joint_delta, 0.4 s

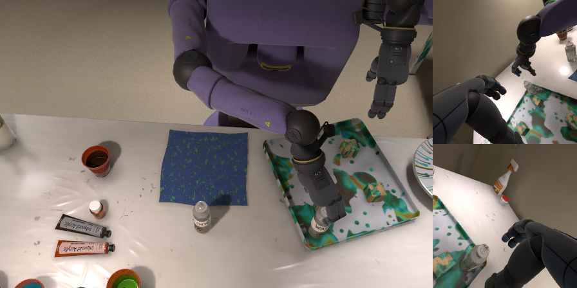R joints 105 -3 -82 57 70 -64 30, 667 91 171, -1 1 -100, 84 54 0, 65, tips 17 0 106, 26 81 107, 7 81 107. L joints 133 50 -81 125 88 -96 75, 471 190 320, 0 0 -100, -100 0 0, 83, tips 17 11 104, 26 -92 107, 7 -92 107. Torso joints 194. Camera 1052 -110 949, -56 -4 -83, -7 100 0

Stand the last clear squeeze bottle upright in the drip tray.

R492675496677493485541501i500500500m500500500 L499501499501499501500500 T501
